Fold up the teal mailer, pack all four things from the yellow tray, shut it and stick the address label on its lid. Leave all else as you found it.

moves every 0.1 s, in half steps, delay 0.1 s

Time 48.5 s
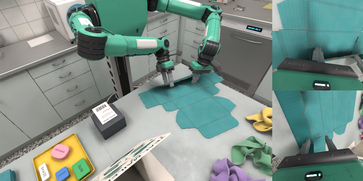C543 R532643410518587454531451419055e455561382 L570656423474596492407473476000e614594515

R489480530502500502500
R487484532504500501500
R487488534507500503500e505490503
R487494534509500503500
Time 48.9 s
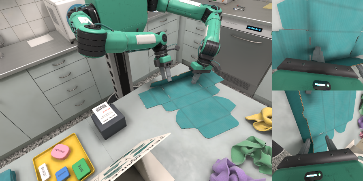C543 R529639416517588456532452418055e455558382 L570656423474596492407473476000e614594515

R487498534509500505500
R487502532511500504500
R491504530511500504500
R495504517509500503500
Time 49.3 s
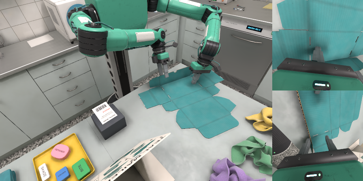C543 R527638423515591462533459415055e456558383 L570656423474596492407473476000e614594515

hold
hold
hold
hold
R499504504502500502494
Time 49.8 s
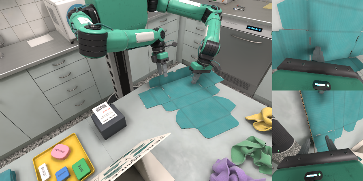C543 R526638425514593465533463413055e456559382 L570656423474596492407473476000e614594515

R497508509507500503483
R497516509511500504500
R497522507513500506488
R497524507513500506500
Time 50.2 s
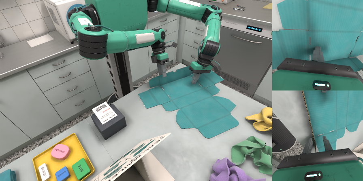C543 R526640427512594469534467412038e455561382 L570656423474596492407473476000e614594515

R499524504511500504492
R500520500507500503500
R500514498505500503500
hold
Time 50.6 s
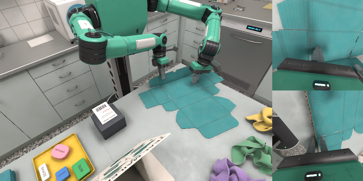C543 R525645427508597477535475410018e454565381 L570656423474596492407473476000e614594515

hold
R502500500500500500482
hold
hold
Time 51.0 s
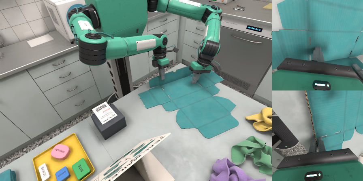C543 R525646427508597478535477409003e454566381 L570656423474596492407473476000e614594515

hold
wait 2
L499518508
L499500508
L503472508502498502500
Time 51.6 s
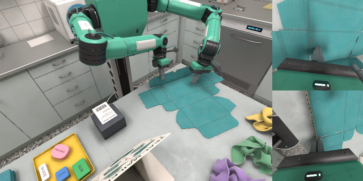C543 R525646427507597479535477409003e454566381 L570656423474596493407473476000e614594515

L507448507500496502500
R496500503 L511446506499486508500
L515462508500476514500
R495500507 L522472511501472516500
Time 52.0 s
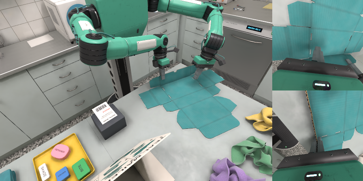C543 R526646427508597478535477409003e454566381 L572647425471595491410469469000e615591518

R494500511 L531476515499470516500
R490500516500498500500 L537480518499470516500
R489498518500494500500 L542484520499472516500
R489498520500494500500 L544484523499472516500
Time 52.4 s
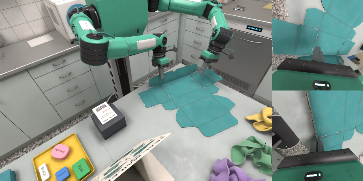C543 R524646430508597478536477410003e455566381 L580642428462591483424459450000e617590528

R493500519500494500500 L545484525499470516500e505492554
R495500517502492500500 L545486525499470516500e504490550
R496500513502492500500 L546488523499472516500
R495500509500492500500 L544492519499472516500
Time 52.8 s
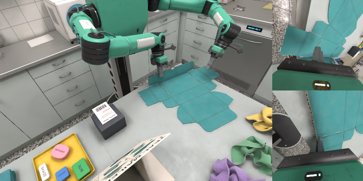C543 R523646433509597479541477412003e456565382 L590639433456585473442450436000e619588540

R497500509500490500500 L541492516499470516500
R497500509500490500500 L537496514501472516500
R497500507500492500500 L532496511501474518500
R499500504500492500500 L529496505501478522500
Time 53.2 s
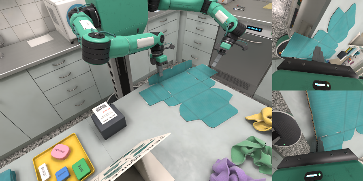C543 R523646435510597479547477415003e456566382 L600638436452580463464444426000e619588549

R501498504500492500500 L529498502504480526500
R501498504500490500500 L530500499504482528500
R503500504500490500500 L532500497504484528500
R502500502500492500500 L530502497504484528500
